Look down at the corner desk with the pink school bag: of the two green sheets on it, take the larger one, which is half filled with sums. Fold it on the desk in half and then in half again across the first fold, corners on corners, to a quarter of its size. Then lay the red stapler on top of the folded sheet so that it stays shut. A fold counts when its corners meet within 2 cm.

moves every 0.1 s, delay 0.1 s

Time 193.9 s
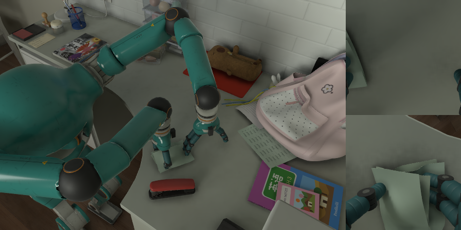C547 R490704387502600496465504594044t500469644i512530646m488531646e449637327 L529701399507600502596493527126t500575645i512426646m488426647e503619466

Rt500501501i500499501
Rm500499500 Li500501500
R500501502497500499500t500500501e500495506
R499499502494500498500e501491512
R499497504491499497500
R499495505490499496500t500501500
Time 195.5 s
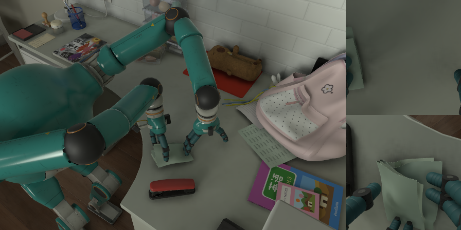C547 R490699391513593467465536587059t500461645i512538647m488538647e449628345 L529701399507600502596493527126t500575645i512427647m488426647e503619466

R500498501t500492500i500508500m500508500
R500499501499499500500t500497500i500503500m500503500
R501499501500499500500t500492500i500508500m500508500
Rt500497500i500503500m500503500
R501500499502500501500t500493500i500507500m500508500
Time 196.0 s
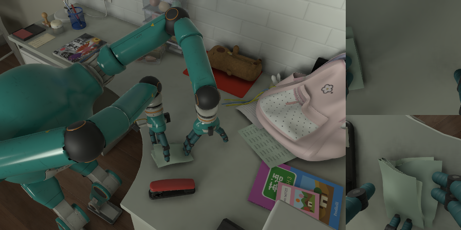C547 R490698392514593466464537586074t500454646i512545647m488545647e449628346 L529701399507600502596493527126t500575645i512427647m488426647e503619466

R501500497503499501500t500497500i500503500m500503500
R501500496504499501500t500493500i500507500m500507500
R501500496504499502500t500497500i500503500m500502500
R501501496504499502500t500493500i500507500m500507500
R502502496504499502500
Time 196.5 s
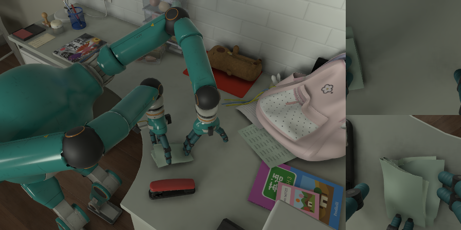C547 R490698391513595470463532587088t500447646i512552647m488552647e449628342 L529701399507600502596493527126t500575645i512427647m488426647e503619466

R501501497e499499494
Re499497499
hold
hold
R499492504t500505500i500498500m500498500
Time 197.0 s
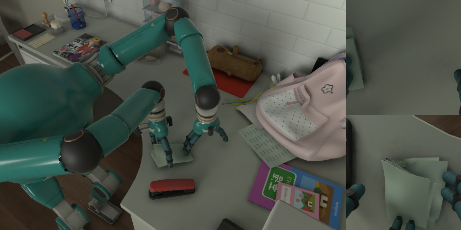C547 R491699389511596475461528588099t500441646i512557647m488557647e449628340 L529701399507600502596493527126t500575645i512427647m488426647e503619466

R498484508t500506500i500492500m500492500
R498478507i500491500m500491500
R500477501t500507500i500490500m500490500
R503480494t500501500i500500499m500499500
R505486488t500508500i500495500m500495500
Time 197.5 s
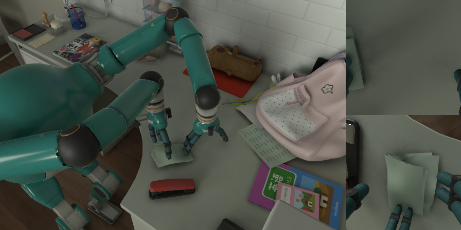C547 R490690391511596475461528588085t500447646i512549647m488549647e448625341 L529701399507600502596493527126t500575645i512427647m488426647e503619466

R506494485t500502500
R506501485t500502500i500495500e498499489
R505508489t500502500i500496500m500497500e499501493
R502511493t500503500
R500513498i500499500
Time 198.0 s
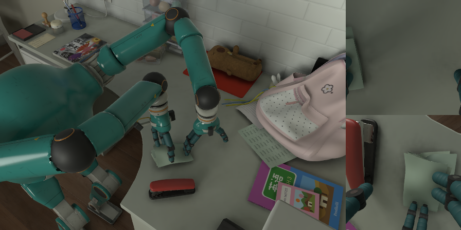C547 R493687385511596475461528588076t500452646i512545647m488545647e447623337 L529701399507600502596493527126t500575645i512427647m488426647e503619466

R499514500t500501500i500498500m500499500
R498515502t500509499i500492499m500492499
R497515503t500502500i500500499m500499500
R497515503i500502500m500501500
R497513503
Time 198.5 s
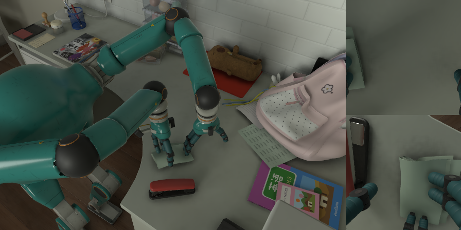C547 R492696385511596475461528588063t500459645i512539646m488540647e448627336 L529701399507600502596493527126t500575645i512427647m488426647e503619466

R498510502
R499508501
R499506500
R500504500
R500502500
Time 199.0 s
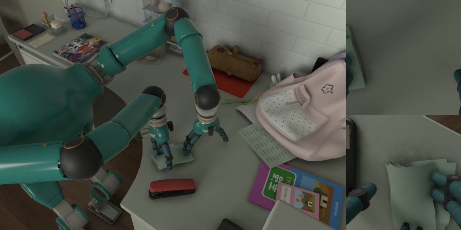C547 R491701386511596475461528588069t500457646i512543647m488543647e449630336 L529701399507600502596493527126t500575645i512427647m488426647e503619466

hold
hold
hold
R500494501
R499488503t500495500i500504500m500504500
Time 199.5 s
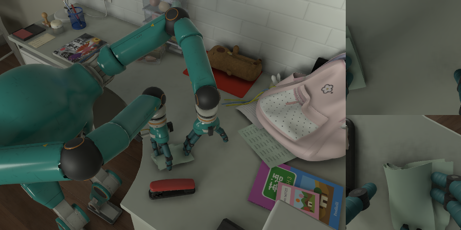C547 R491701386511596475461528588069t500456646i512543647m488543647e449630336 L529701399507600502596493527126t500575645i512427647m488426647e503619466

R499483503499501500500t500494500i500505500m500505500e497488505
R500481503498502499500t500496500i500504500m500504500
R501480507497504498500t500493500i500508500m500508500 L500501500
R501481513496505499500t500496500i500504500m500504500 L500502500
R503484519495505498500t500490500i500510500m500510500 L500503500
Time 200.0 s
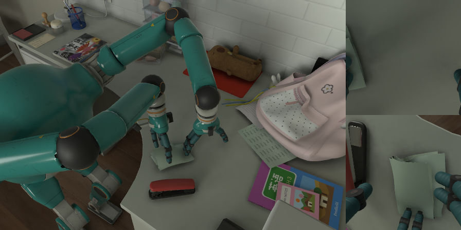C547 R491693387512595472464531588080t500451646i512548647m488548647e448625340 L529701399507600502596493527126t500575645i512427647m488426647e503619466

R506488521494506498500t500497500i500503500m500503500 L501503501
R509491519494507498500t500490500i500510500m500510500 L502502501500501500500
R511492516493507498500t500497500i500502500m500502500 L503501501500503500500
R510493510493507498500t500490500i500510500m500510500 L505501501500505500500
R508493506494506498500t500484499i500515499m500515499 L507500502500505500500m500501500
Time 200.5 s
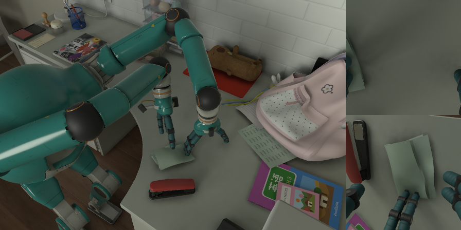C547 R495685398510591459477543588101t500440646i512558647m488558647e447625359 L530702399506600501597493524126t500575645i512427647m488425647e503619465

R504496502496503498500t500487500i500514500 L508500502500506500500
Ri500510499m500509499 L509500502500507500500
R500500500t500497500i500503500m500503500 L509501502500508500500
L509501502500508500500
L508500502500507500500
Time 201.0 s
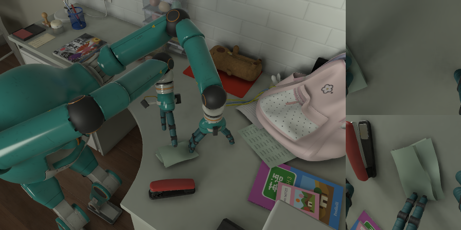C547 R497684398510588454482547586126t500425646i512574646m488574646e446626366 L534702401506600501599494511126t500575645i512427647m488426646e503620466

L506499502500505499500
L504498501500503499500
L502498500
L500497500
L500497500
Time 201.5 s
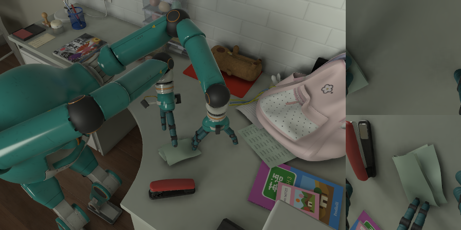C547 R497684398510588454481547586126t500424646i512574647m488574647e446626366 L537701401507600500600493504126t500575645i512427647m488426646e504621466

L500498500
hold
hold
R501500499497498500500 L500498499
R502499498494494499500 L501496498
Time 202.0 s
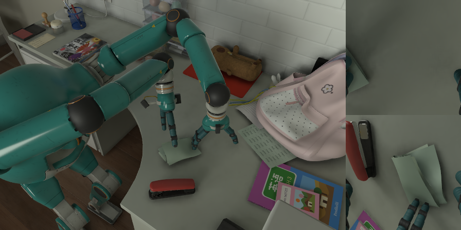C547 R497684398510588454481547586126t500424646i512574647m488574647e446626366 L537701401507600500600493504126t500575645i512427647m488426646e503620466

R501498495493491498500e497491501 L501494498
R501498491492490497500 L501493498
R502499488492490497500 L501493497
R504500487493490497500 L502493497
R505501485494492498500 L502493497
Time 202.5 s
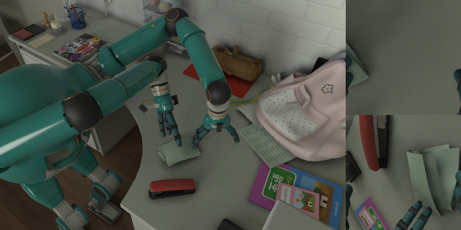C547 R498683395521581445471559576126t500424646i512574647m488574647e445623365 L537697400507600500600493504126t500575645i512427647m488426646e503620466

R505501483496494498500 L501494497
R506503483498497499500 L502495497
R507505484 L502496497
R506506487 L501498498
R506506489
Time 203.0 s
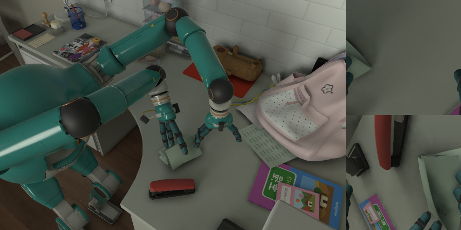C547 R502685385528577442466564569126t500424646i512574647m488574647e446621358 L538694398507600500600493504126t500575645i512427647m488426646e503619464

R505505491
R504504492
R502503495
hold
hold
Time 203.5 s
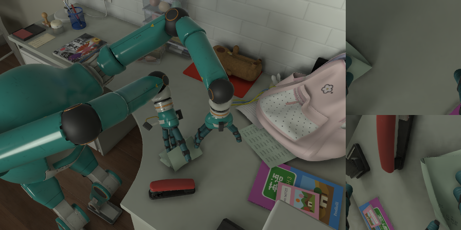C547 R504687381528577442466564569126t500424646i512574647m488574647e447622355 L538694398507600500600493504126t500575645i512427647m488426646e503618464

hold
R500503500
R500506500
R499507501500502500500
R497506503501505500500
R495505504502509501500
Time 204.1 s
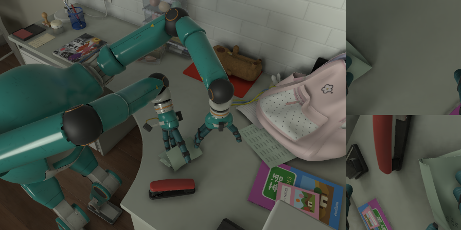C547 R503689381528577442467564569126t500424646i512574647m488574647e447624355 L538694398507600500600493504126t500575645i512427647m488426646e503618464

R494503506502511501500
R494501507503511501500e500504512
R494501507503512501500
R494501507502512501500
R494501508502512500500
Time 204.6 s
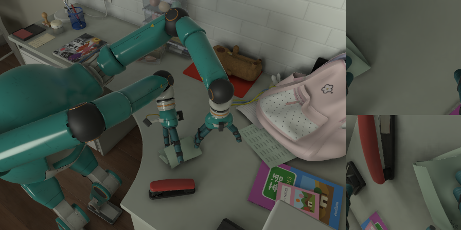C547 R500691384515580441480560577126t500424646i512574647m488574647e447627361 L538694398507600500600493504126t500575645i512427647m488426646e503619464

R495501507503512500500
R496501506502510500500
R498501504501506500500
hold
hold
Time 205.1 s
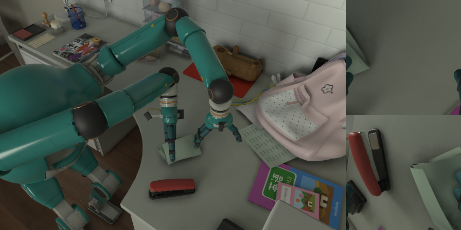C547 R498691388504582442495558582126t500424646i512574647m488574647e448631365 L538694398507600500600493504126t500575645i512427647m488426646e503618464

hold
R500499503501498500500
R500499507502497500500
R501499510503496500500
R501500512502496501500
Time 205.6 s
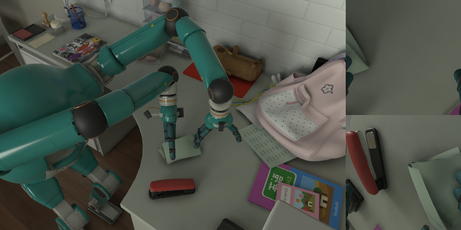C547 R498691390505583444493556583126t500424646i512574647m488574647e447631366 L538694398507600500600493504126t500575645i512427647m488426646e503618464

R501500513502496501500
R501500513502495500500
R500500511502496500500
R500500508502497500500
R501500505
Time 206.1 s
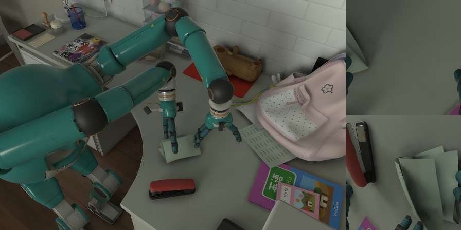C547 R498691396508585448486553584126t500424646i512574647m488574647e447631369 L538694398507600500600493504126t500575645i512427647m488426646e503619464

R500499502501500500500
hold
R500500500
hold
L500499499
L502496496
L503494492
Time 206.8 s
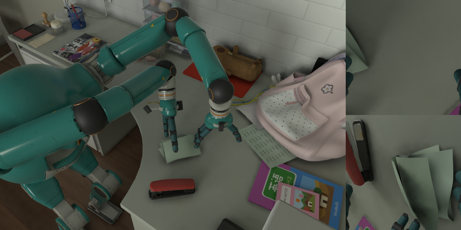C547 R498691397509586449485551585126t500424646i512574647m488574647e447631369 L538694398507600500600493504126t500575645i512427647m488426646e503618464

L503493488500499500500e502500489
L502493485500498500500
L500495483500497500500
L497498481500496500500
L493504480500494500500
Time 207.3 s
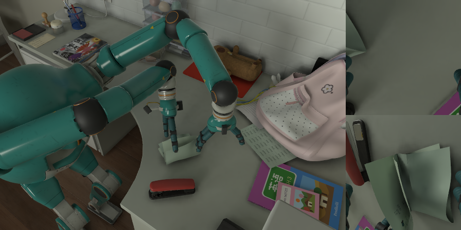C547 R498691397509586449485551584126t500424646i512574647m488574647e447631369 L539691391507600500600493507126t500575645i512427647m488426646e503617457

L488510481500493500500e503503485
L483514484500493500500e504507490
L481517487500494500500e504508493
L482516491500496500500e504508497
L485514495500497500500e503506499
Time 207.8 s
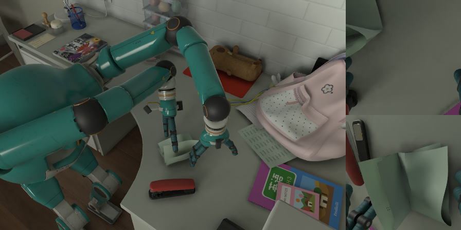C547 R498691397509586449485551584126t500424646i512574647m488574647e447631369 L532696382506600502598493519126t500575645i512427647m488426646e505619449

L489511498
L492507499
L496503500
hold
hold
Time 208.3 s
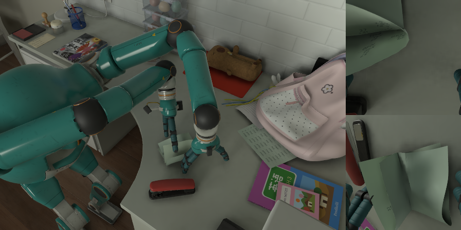C547 R498691397509586449485551585126t500424646i512574647m488574647e447631369 L526701381506600502598493521126t500575645i512427647m488426646e506621449

hold
hold
R500493499499498500500
R500487497498496500500e497488499
R500485492498493499500
R501488486498491499500
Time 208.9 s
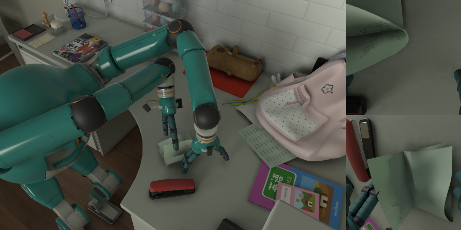C547 R498688397510585448483553583126t500424646i512574647m488574647e446629369 L526701381506600502598493521126t500575645i512427647m488426646e506621449

R502493478498489500500 L500501500
R503497474498487500500
R505502474498492500500
R507506476499497500500
R508509481
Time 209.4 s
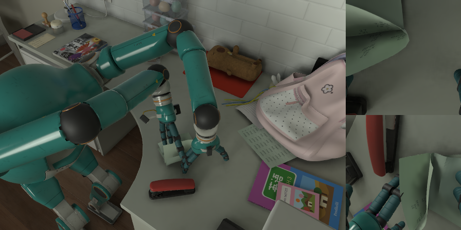C547 R500685385521583448469556577126t500424646i512574647m488574647e447622355 L526701381506600502598493521126t500575645i512427647m488426646e506621449

R506510486
R504512491
R502512495e501503498
R501512498
R500510499
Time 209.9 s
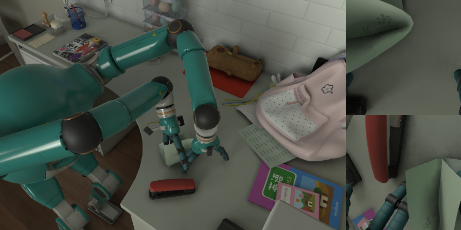C547 R503691378521583448468556576126t500424646i512574647m488574647e448624350 L526701381506600502598493521126t500575645i512427647m488426646e506621449

R500509500
R500508500
R500507500
R500505500
hold
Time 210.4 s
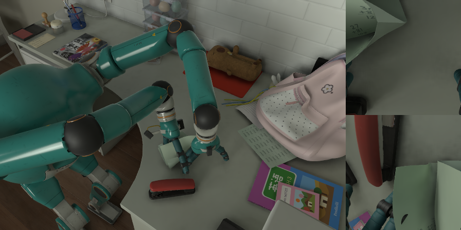C547 R503695378521583449468556577126t500424646i512573647m488573647e448626350 L526701381506600502598493521126t500575645i512427647m488426646e506621449

hold
hold
Ri500502500m500502500 L500495503494499498500
Ri500502499m500502499 L500491506488498497500
L499492509486496497500
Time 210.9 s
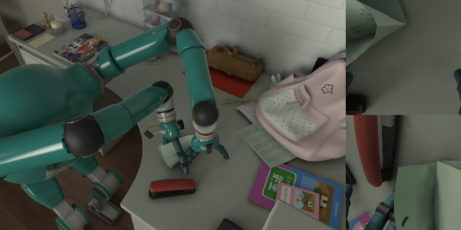C547 R503695378521584449468555577126t500424646i512573647m488573647e449626349 L526700381508600496597493523126t500575645i512427647m488426646e505621452

L498496512487495497500
R500500500 L497498513487496496500
R499496502i500502499m500503499 L496500514487496496500
R497491505497500499500 L496502514487495496500
R495488508496500498500 L495504513487495496500
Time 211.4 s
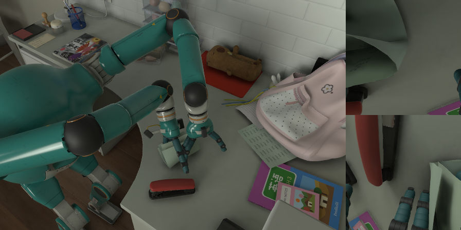C547 R502694379521583448468556577126t500424646i512575646m488575646e448626350 L525698388516595472594493532126t500575645i512427647m488426646e503624473

R493489512495500497500i500499501m500499501 L495505512487497496500
R492492514493500497500 L496505511487498496500
R492495515493500498500 L496505510488498496500
R492498514494501498500m500499500 L496506508490498496500
R494502510 L498504504494499497500
